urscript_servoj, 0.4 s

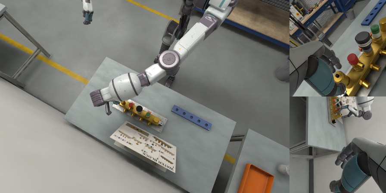R joints -21 51 54 123 84 -77 -63, 417 -596 267, 40 -29 -87, 58 82 -1, 48, tips 22 24 153, 30 92 155, 6 92 154. L joints 90 -5 -96 31 101 -115 -164, 748 -32 135, -1 -2 -100, 94 -35 0, 42, tips 22 -26 153, 34 -89 154, 9 -88 154. Torso joints 561. Camera 925 260 1219, -26 -15 -95, -56 83 2
servoj([-0.3742, 0.8879, 0.9375, 2.1467, 1.4581, -1.3447, -1.0962]) # right
rq_move(153) # right
set_thumb([0.022, 0.024, 0.153]) # right
set_index([0.030, 0.092, 0.155]) # right
set_middle([0.006, 0.092, 0.154]) # right
servoj([1.5664, -0.0819, -1.6810, 0.5368, 1.7690, -2.0100, -2.8575]) # left
rq_move(166) # left
set_thumb([0.022, -0.026, 0.153]) # left
set_index([0.034, -0.089, 0.154]) # left
set_middle([0.009, -0.088, 0.154]) # left
set_torso([0.561])

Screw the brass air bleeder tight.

servoj([-0.3726, 0.8899, 0.9382, 2.1490, 1.4579, -1.3445, -1.0928]) # right
servoj([1.6208, 0.0091, -1.6892, 0.6790, 1.8814, -2.0020, -2.7373]) # left
rq_move(114) # left
set_thumb([0.022, -0.013, 0.153]) # left
set_index([0.034, -0.102, 0.154]) # left
set_middle([0.009, -0.103, 0.154]) # left
